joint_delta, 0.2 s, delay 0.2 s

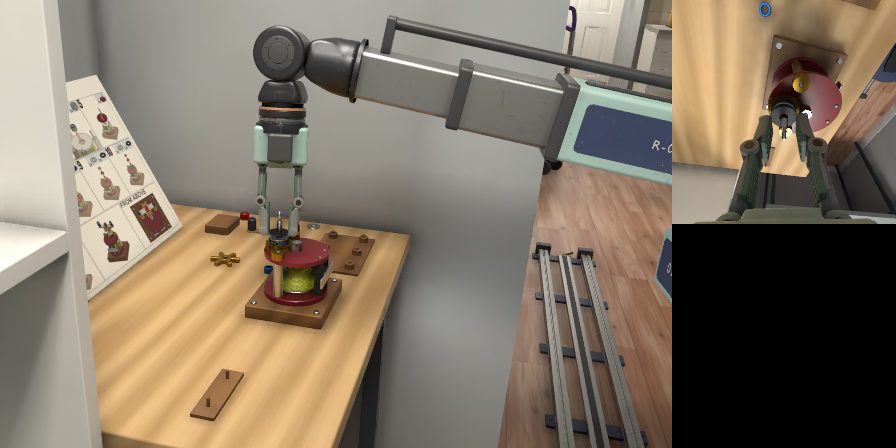R joints 4 98 106 106 9 -100 80, 710 -9 124, -1 16 -99, -99 -13 -1, 26. Torso joints 620. Base. Camera 557 847 466, 8 -93 -36, -99 -10 4

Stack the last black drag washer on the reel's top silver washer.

R500495499499500506499498 B500500500
